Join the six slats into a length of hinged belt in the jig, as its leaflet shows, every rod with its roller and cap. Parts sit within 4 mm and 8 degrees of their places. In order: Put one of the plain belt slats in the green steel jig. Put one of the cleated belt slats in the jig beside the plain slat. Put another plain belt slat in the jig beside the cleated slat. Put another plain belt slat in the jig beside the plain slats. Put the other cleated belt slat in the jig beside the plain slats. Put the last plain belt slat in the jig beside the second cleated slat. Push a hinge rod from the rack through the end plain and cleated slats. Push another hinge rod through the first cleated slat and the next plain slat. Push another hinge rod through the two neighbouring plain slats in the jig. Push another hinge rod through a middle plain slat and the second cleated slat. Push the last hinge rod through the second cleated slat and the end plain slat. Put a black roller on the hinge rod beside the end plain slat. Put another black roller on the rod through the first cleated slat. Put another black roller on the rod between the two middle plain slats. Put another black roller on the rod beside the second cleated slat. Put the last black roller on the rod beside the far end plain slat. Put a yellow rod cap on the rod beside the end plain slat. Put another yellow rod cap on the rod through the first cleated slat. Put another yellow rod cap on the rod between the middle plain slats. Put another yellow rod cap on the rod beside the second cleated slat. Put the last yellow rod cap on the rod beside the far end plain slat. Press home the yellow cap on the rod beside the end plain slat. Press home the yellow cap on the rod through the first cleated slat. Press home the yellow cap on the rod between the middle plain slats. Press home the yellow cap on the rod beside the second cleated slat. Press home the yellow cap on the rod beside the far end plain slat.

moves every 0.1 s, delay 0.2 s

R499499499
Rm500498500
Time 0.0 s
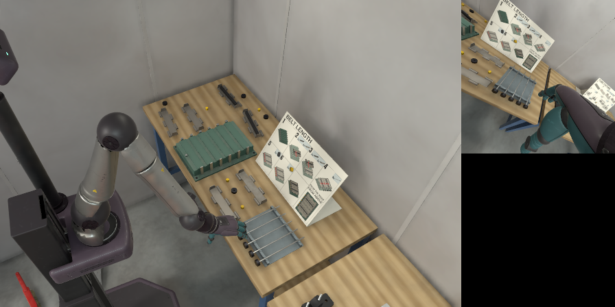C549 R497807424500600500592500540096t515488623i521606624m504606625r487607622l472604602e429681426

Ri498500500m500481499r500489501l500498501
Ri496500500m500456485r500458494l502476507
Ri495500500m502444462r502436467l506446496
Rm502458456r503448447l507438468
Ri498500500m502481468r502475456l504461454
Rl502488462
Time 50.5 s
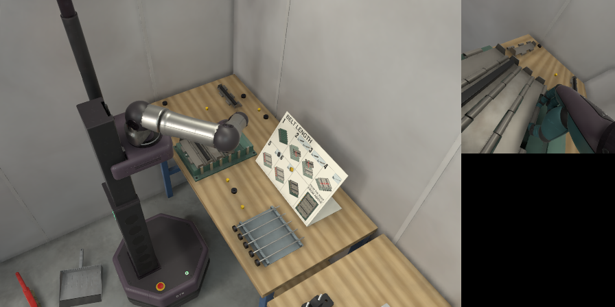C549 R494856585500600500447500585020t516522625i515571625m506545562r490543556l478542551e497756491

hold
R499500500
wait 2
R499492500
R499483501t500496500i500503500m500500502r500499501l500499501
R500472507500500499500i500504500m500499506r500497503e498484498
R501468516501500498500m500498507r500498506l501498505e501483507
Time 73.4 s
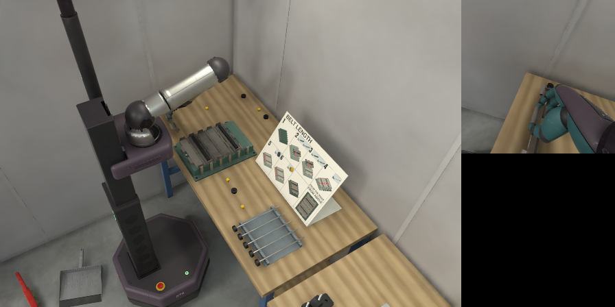C549 R420856627471595489465500594017t515524624i516569625m507544564r490541557l478541552e489742570

R507450496500532499500
R510454493500535499500
R516460491500536499500t503524493
R524468488500536500500
R532477486500536500500
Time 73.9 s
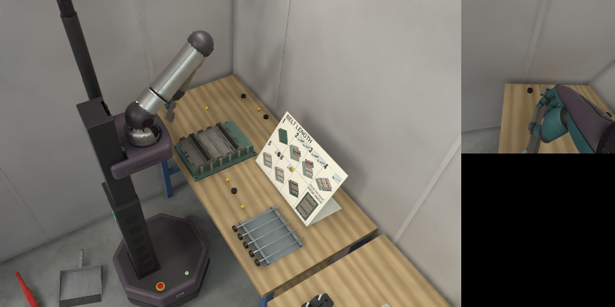C549 R423836627469595502506500600017t515524624i514569625m507545563r490543556l478542551e473713570

R539485483500536500500
R543492481500536499500
R547497480500537499500
R548499479500537499500
R549499479500537500500
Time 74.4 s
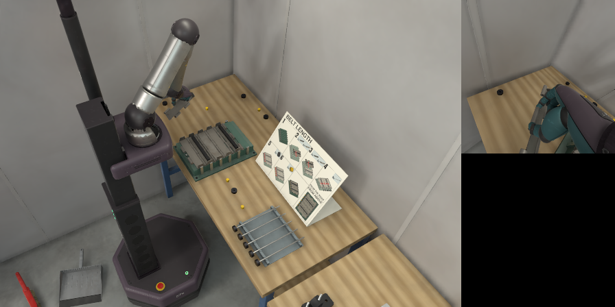C549 R438828622474595517555500583017t515524624i515569625m507545563r490543556l478542551e461698566

R549499479499536500500
R549499479499536500500
R548500480499536499500
R549499480500537499500e499500501
R548499481500537499500e500501502
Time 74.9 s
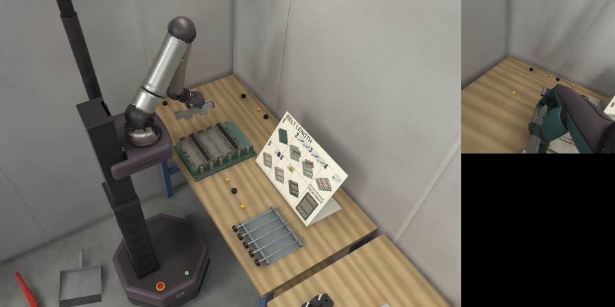C549 R459828614486595528590500544017t515524624i515569625m507545563r490543556l478542551e458696565

R549499480500537500500e500501501
R548500480499536500500e500502503
R548500481499536500500
R548500482499536500500
R548499482500537500500
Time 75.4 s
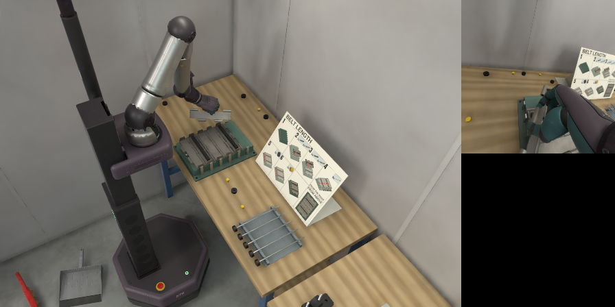C549 R480828606503595531600500492017t515524624i515569625m507545563r490543556l478542551e458696566

R548499482500537500500
R547500482500537500500
R545503482500537500500
R537513485500536500500
R526525489500534500500
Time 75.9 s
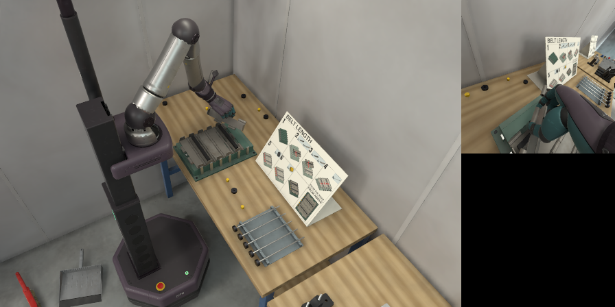C549 R501828599518595526582500443017t515524624i515569625m507545563r490543556l478542551e461698567

R515534494499528500500
R507537497500519500500
R507532501500511500500
R513524505
R517517508
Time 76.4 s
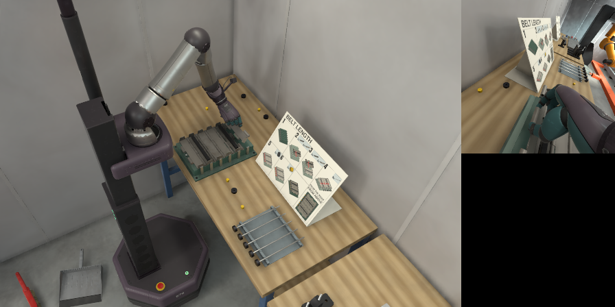C549 R510840595526595516552500414017t515524624i515569625m507545563r490543556l478542551e470711573

R516515507
R510514504
R503511501
R499508499
hold
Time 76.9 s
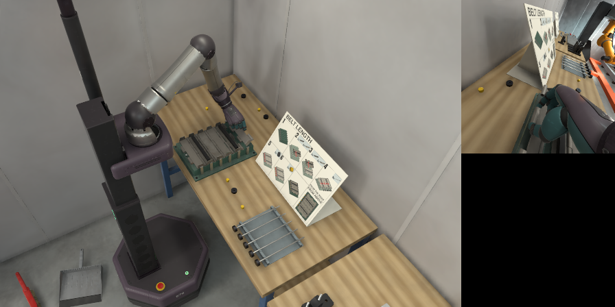C549 R516848598527595515549500413017t515524624i515568625m507545563r490543556l478542551e474720576

R498501498
hold
hold
hold
hold
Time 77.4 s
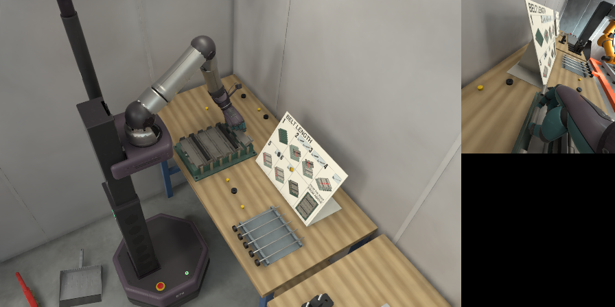C549 R516849598527595515550500413017t515524624i515568625m507545563r490543556l478542551e475722577

hold
R497501497
R494504495500500500500
R494508495
R496510496
R499511498
R502511500t502519495i503483496
R501510500t501507499i501494499
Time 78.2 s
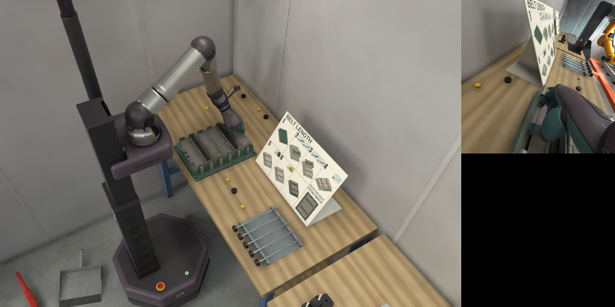C549 R514852597527595515550500413017t515524624i515568625m507545563r490543556l478542551e475724578

R501508499t500499500i500501500
Rt500497500i499503500
Rt501496500i500504500
hold
Rt500498500
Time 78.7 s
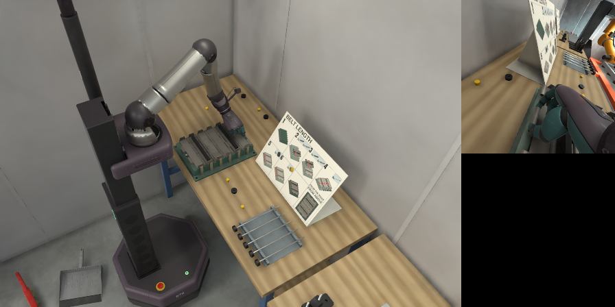C549 R515856598527595515550500413021t515521624i515571625m507545563r490543556l478542551e476727579

Rt500498500m500500501r500499501l500500501
Rt500499500i500501500m500499505r500498504l501498503
R500495499m500498507l501497504
R499488499i500501500m500498508r500499506l500499503
R500478495t500512500i501489500m500500507r500499507l501499506
R500470487500500499500
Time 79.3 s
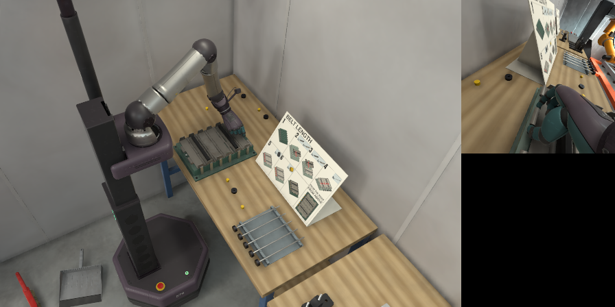C549 R515856597527595515550500413026t515518624i515574625m507543567r490541559l478540554e476727579

R503471472501500498500t500512500i501490500l501499504
R505478452502500497500t501510498i501491498m500501500l500500501
R507487435502500497500t500502500i500498500m500500501
R508492425502500497500t500510497i501489497m500500499r500500499l500500499
R507495421502500497500t499498501i499502501m500500501r501500500l501500500
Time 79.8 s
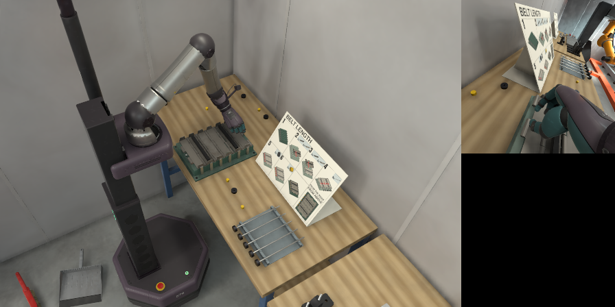C549 R516846590529595516550499413006t516531624i516562625m507543574r490540566l479539559e474717574

R507496420502500497500t500509497i501492497m500500499r500500499l501500499
R507497419502500497500t500495502i499506502m500500501r500500501l500500501
R507498420502500497500
R507499420502500497500l500500501
R507500420502500497500
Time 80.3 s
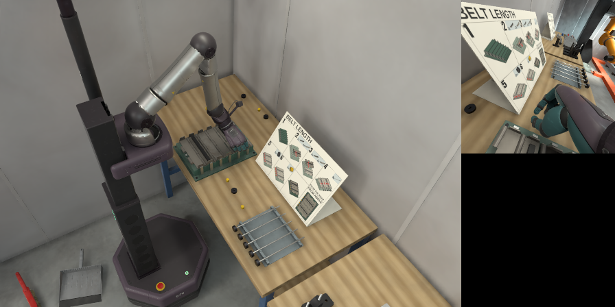C549 R519844559533593519550500413000t515538623i516556623m507543574r490540565l479539559e477710563

R507500420502500497500
R507500420502500497500
R507500421
R508500421501500498500
R508499421501500498500
